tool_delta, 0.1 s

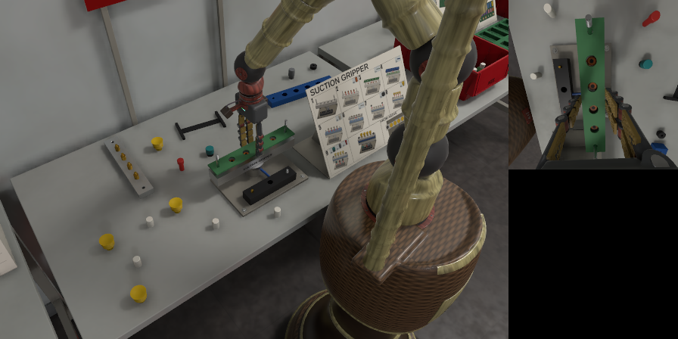R -12 887 947, 1 100 1, -59 0 80, 49. Base. Camera 1018, -1 72 69, 100 1 0

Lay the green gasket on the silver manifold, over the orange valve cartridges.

R500500506500500500494 B500500500
